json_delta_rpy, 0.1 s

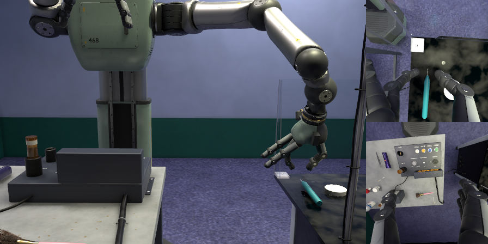R 556 65 426, 0 0 -100, 0 100 0, 126, tips 0 -75 145, 23 74 147, 0 74 147, -23 74 147. L 433 603 40, -32 -4 -95, 0 100 -4, 32, tips 0 25 145, 23 -103 129, 0 -24 147, -23 -102 129. Camera 1367 273 352, -98 -1 -20, -1 100 0

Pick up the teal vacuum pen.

{"right": {"position": {"x": 0.3, "y": -0.2, "z": -0.2}}, "left": {"position": {"x": 0.4, "y": -0.2, "z": -0.1}}}
